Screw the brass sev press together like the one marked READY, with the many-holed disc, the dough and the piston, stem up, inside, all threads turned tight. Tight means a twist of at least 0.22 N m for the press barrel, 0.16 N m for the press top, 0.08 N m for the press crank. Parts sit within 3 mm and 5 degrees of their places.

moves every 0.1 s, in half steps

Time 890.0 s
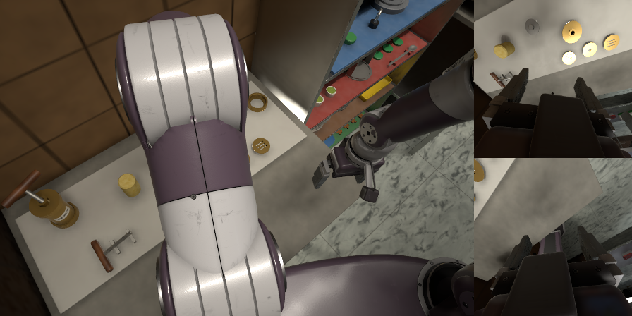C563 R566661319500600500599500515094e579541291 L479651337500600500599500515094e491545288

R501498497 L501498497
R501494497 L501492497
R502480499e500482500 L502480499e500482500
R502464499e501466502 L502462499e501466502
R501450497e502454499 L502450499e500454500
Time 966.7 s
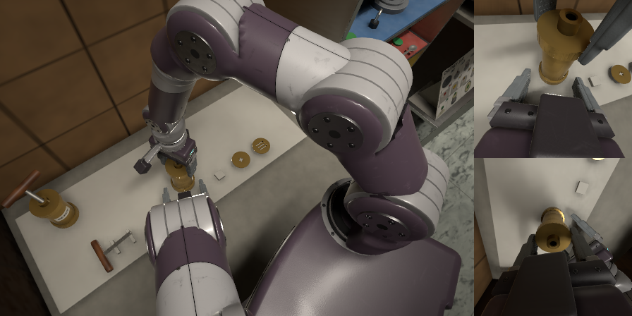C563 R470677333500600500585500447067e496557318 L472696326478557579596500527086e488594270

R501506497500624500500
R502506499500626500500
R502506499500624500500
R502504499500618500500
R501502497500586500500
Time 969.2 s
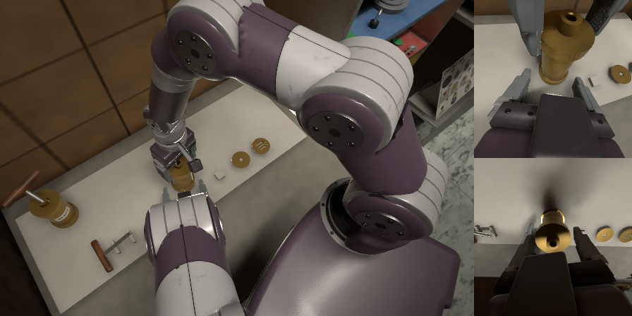C563 R470677333500600500554500584079e497557318 L472696326478558579596500527086e488594270

R501498497502378499500
R501498497502376499500
R501498497500378500500
R501498497500384500500
R502498496500414500500
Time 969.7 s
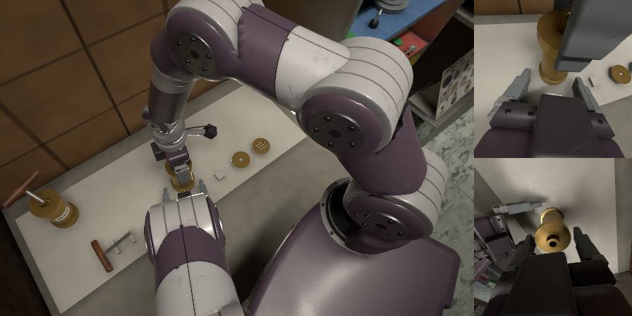C563 R470677333500600500452500588079e497557318 L472696326478558579596500527086e488594270

R502498496500450500477
R501498497500480500500
hold
hold
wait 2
R501502497501544502500 L499500503
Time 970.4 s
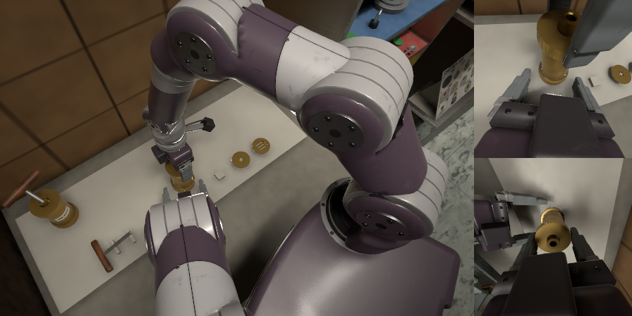C563 R470677333500600500440500580067e497557318 L472696326478558579596500527086e488594270

R501504497501588502500 L498502508
R501504497500608500500 L496504517
R501506497500608500500 L495508522
R501506497500610500500 L494510525
R501506497500604500500 L493508526
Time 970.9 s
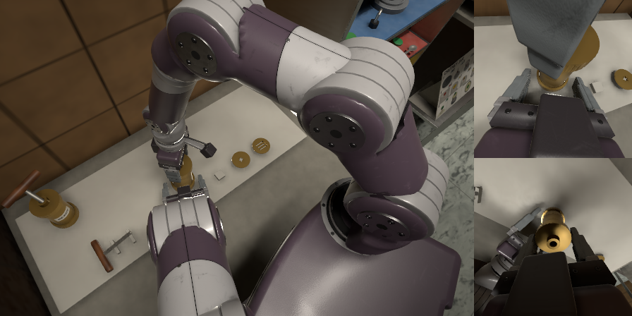C563 R470677333500600500514500599067e497557318 L471697330478557579596500527086e488597271

R501504497500578500500 L496504519
R501504497500546500500 L497502511500500500470
R501504497500522500500
hold
hold
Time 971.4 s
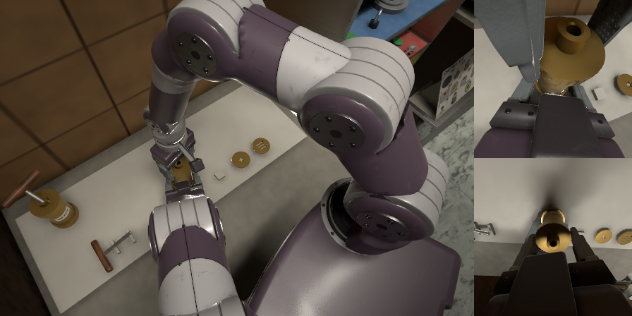C563 R470677333500600500560500580067e497557318 L470699334478557579596500527068e488599271

R501504497500506500500
R501504497500530500500
R501504497500554500500
R501506497500568500500
R501506497500572500500
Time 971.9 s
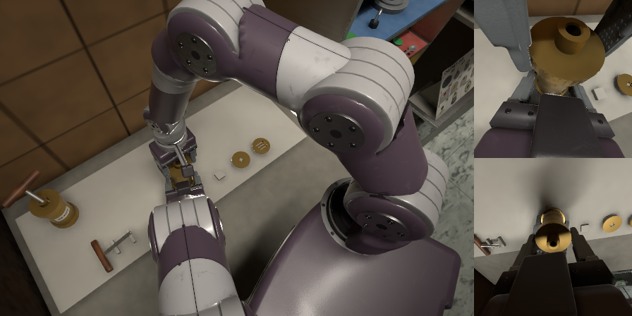C563 R470677333500600500582500557067e497557318 L470699334478557579596500527068e488599271

R501506497500572500500
R501506497500574500500
R502506499500584500500
R502506499500590500500
R502506499500580500500
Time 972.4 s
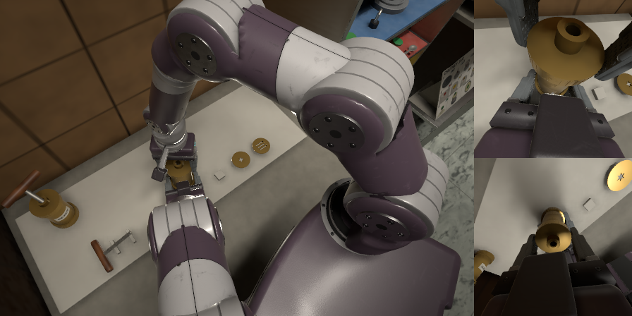C563 R471678333500600500600500492068e497557318 L470699334478557579596500526068e488599271

R501504497500562500500
R502502496499536498500 L502500499500498500500
hold
hold
hold
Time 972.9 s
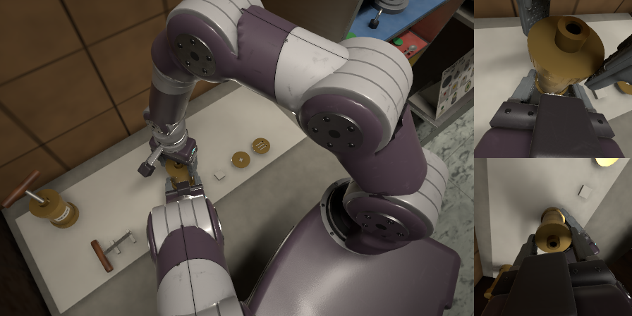C563 R470678333500600500594500466067e497558318 L470699334479557579597500526067e488599271

R501502497500506500514 L500500500500496500520
R501502497500506500512
hold
hold
R502488496 L502492492
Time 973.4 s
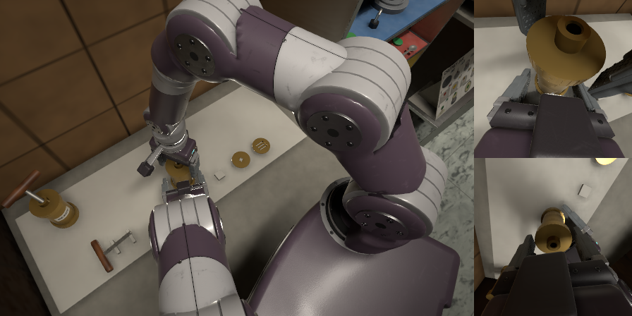C563 R471678333500600500593500464079e497558318 L470699334478558579596500527087e488599271

R502474496 L503484479
R503454498500498500500 L509474461498500501500
R506432501500496500500 L513464445494500499500
R517428508502486499460 L510460433485498495460
R535438523502470499460 L501462426473496491460
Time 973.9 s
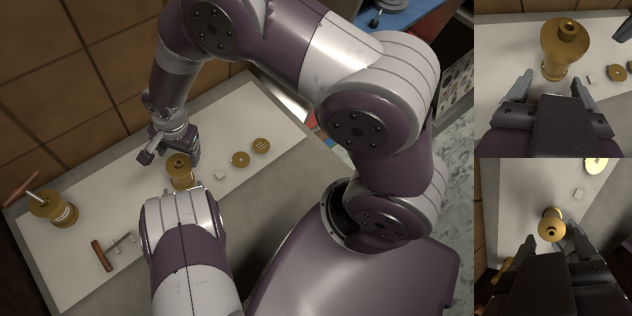C563 R473665335500600500596500471059e502548316 L472691322478564574596500528063e488588270

R558462537499452498460 L493468424462494488460
R580482552499436498460 L487470423451492486485
R592494560500428500465 L486470421444490483500
R595498561502424499500 L486468421443488481500
R595498561501424497500 L487468419445488480500
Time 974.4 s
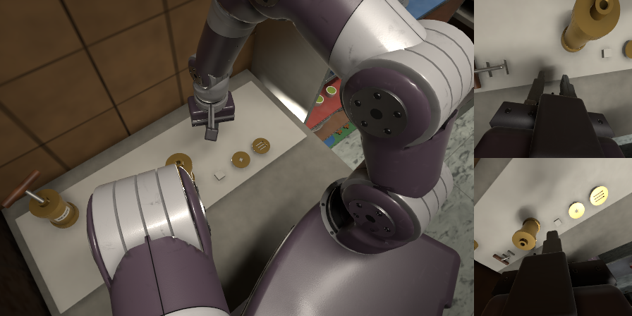C563 R491661348499600500597501523000e515542325 L470684304484589542594500535033e484565265

R595498561501426497500 L489466418447486479500
R595498561502428499500 L483466423450478477500
R592500560502430499500 L478466434454468475500
R577500551502442499500 L466472446459454476500
R554498534502460499500 L461474463466438476500
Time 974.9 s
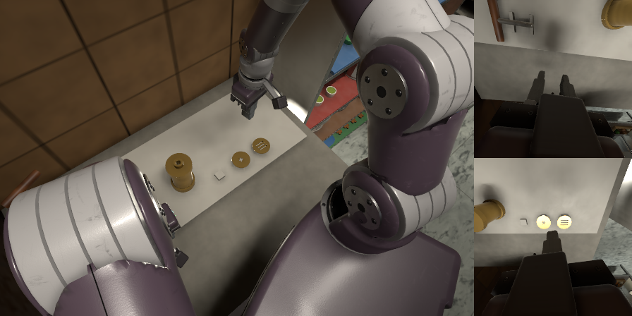C563 R515661365499600499563501577000e529542335 L464676286502600499579499561033e477554261

R529498517503478498500 L453476478473422476500
R512498504502490496500e506502501 L445478492481408477500e436512493
Re499502503 L441480504486402478500e460508497
Re498500501 L438482510492398476500e436522476
R503498498500500500500 L439482515498398478500
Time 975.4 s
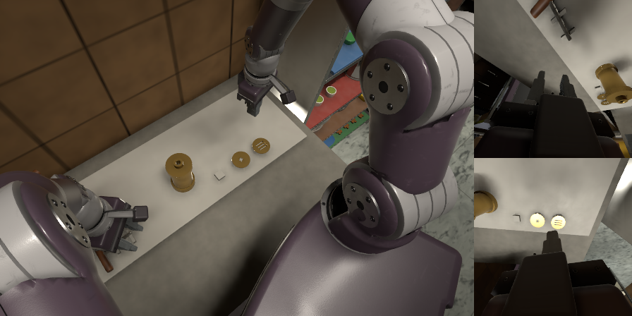C563 R518661366500600500558500581000e531542336 L449670286528596498506500600033e462558257

L437482516503400479500
L443490514504410481500
R501498497 L451506512507426484500
L463528509508446490500
L477550505506466494500
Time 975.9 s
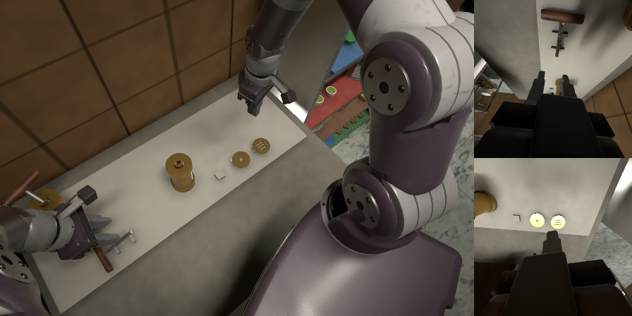C563 R518661366500600500558500582000e532542336 L437671289534591522445501583033e450564249

L488556500503484498500
L497548499501494502500
L502530496
L502514496
hold
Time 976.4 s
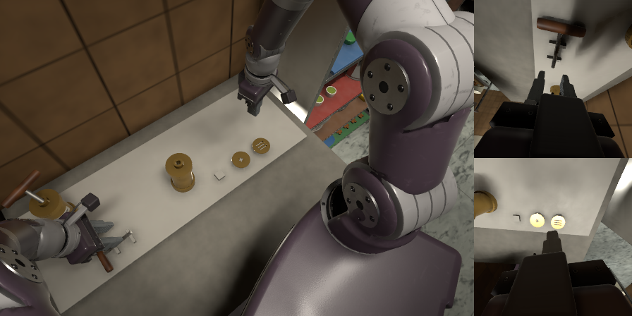C563 R518661366500600500558500582000e532542336 L436682290533591526438500579033e448572250

hold
hold
L502510496
L502522496
L501542497
L499554498
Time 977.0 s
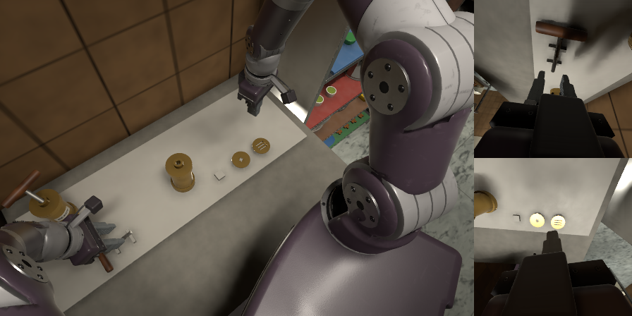C563 R518661366500600500558500582000e532542336 L436686290533591526438500579033e447577250

L501558497
L502550496
L501536497
L501522497
hold
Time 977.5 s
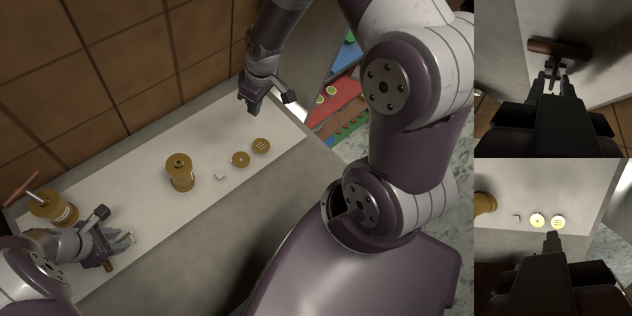C563 R518661366500600500558500582000e532542336 L436698290533591526438500579033e446588251

hold
hold
L501498497502500499467
hold
hold
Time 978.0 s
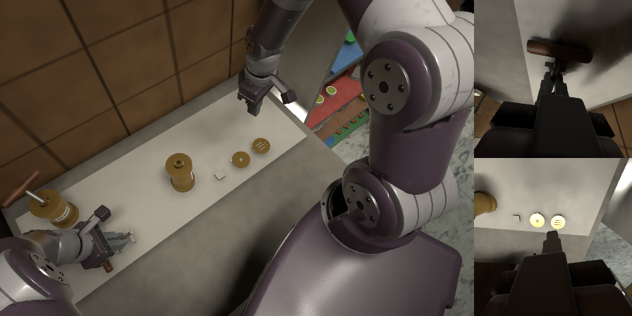C563 R518661366500600500558500582000e532542336 L436698290534590526438500579009e446588250

L499498498
hold
hold
hold
L501482497
L501462497
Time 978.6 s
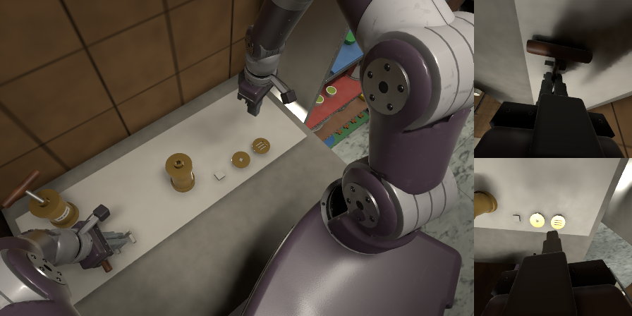C563 R518661366500600500558500582000e532542336 L435696290533590526438500579009e446587250

L504438500499510503500
L510428501496524505500
L517438508494548509500
L522458512492572514500
L524474516493588519500
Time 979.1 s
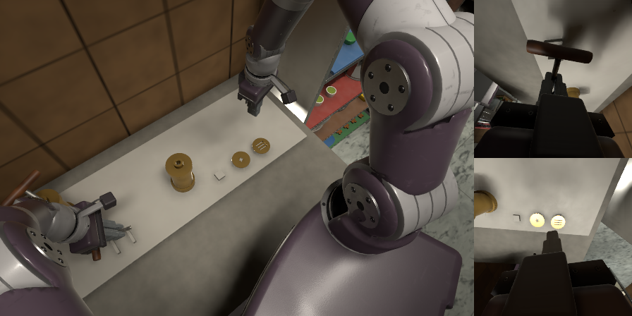C563 R518661366500600500558500582000e532542336 L439682292532594510473499596009e451575254

L524480516495596522500
L523480518500598523500
L523478521505596523500
L521480522507592522500
L520480525512586523500
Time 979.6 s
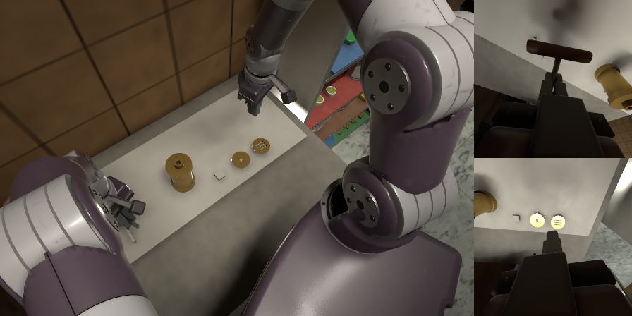C563 R518661366500600500558500582000e532542336 L444678298512599492555500583009e463570264

L522482528519576523500
L525480532525564525500
L527478535529548524500
L528476537536536524500
L527476540543524523500
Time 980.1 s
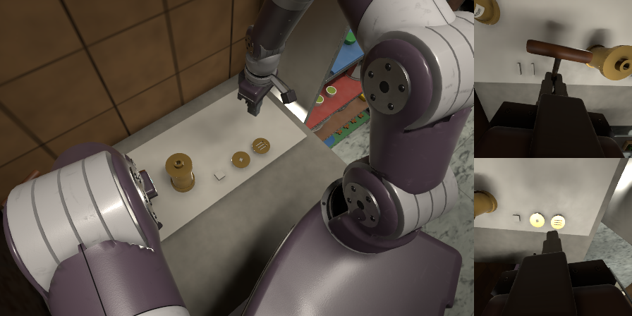C563 R518661366500600500558500582000e531542336 L450673308490598517588501548009e473559264

L527474540545514524500
L528474541547510522500
L531472542549508521500
L532472544550510520500
L531472542550510520500
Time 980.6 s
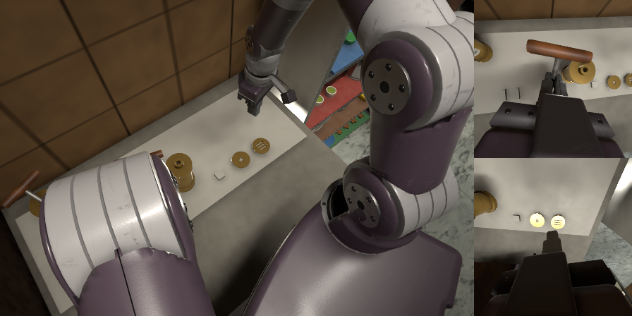C563 R518661366500600500558500582000e531542336 L458666319476578557592500539009e481556263

L530472540550510520500
L530470540552508519500
L531470538553508517500
Re502500499 L532470536552510515500e512556523
L531468535552510515500
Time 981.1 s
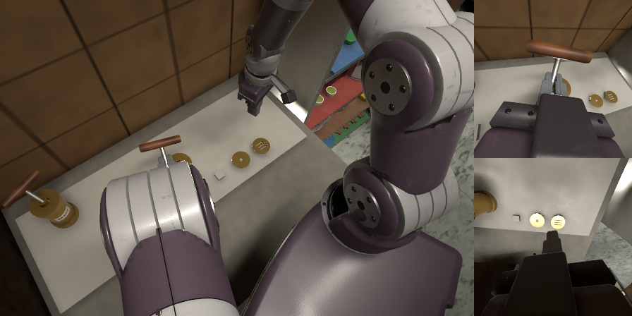C563 R518661366500600500558500582000e531542336 L466659330472541587595500531009e486566267

L530472533549508514500
L523496521537506510500
L513518509522502505500
L504518500
L501508497503500501500
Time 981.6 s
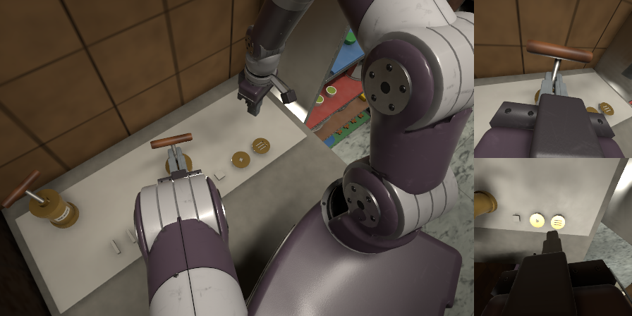C563 R518661366500600500558500582000e531542336 L470659335473519594596500528009e488580270

hold
hold
L501504497
L502510499
L502514499
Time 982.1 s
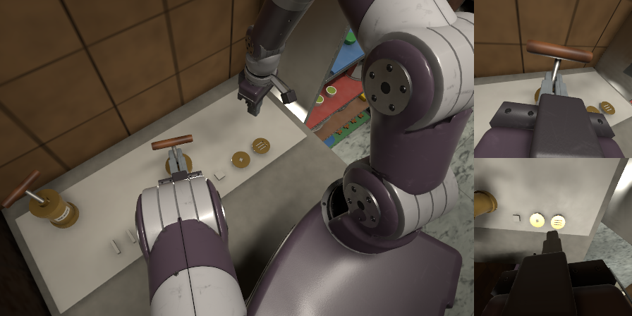C563 R518661366500600500558500582000e531542336 L470661335473519594596500528009e488582270

L501516497
L501516497
L501512497
L501508497
L501506497
